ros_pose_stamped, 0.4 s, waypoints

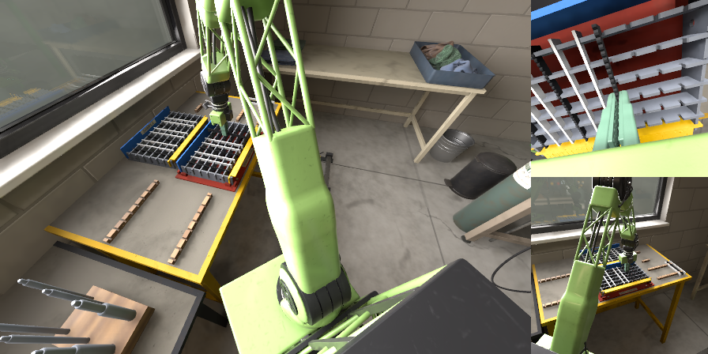R 746 -11 69, 0 0 -100, 73 -68 0, 3. Base. Camera 9 159 627, 58 -30 -76, -46 -89 0
pose: {position: {x: 0.7464, y: -0.0111, z: 0.0689}, orientation: {x: 0.918, y: 0.397, z: 0.001, w: 0.001}}
gripper: {position: 0.0028}
base: {forward: 0.0000, left: 0.0000, turn_left: 0.000}

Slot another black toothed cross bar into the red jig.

pose: {position: {x: 0.7465, y: -0.0109, z: 0.0587}, orientation: {x: 0.918, y: 0.396, z: -0.017, w: 0.009}}
gripper: {position: 0.0000}
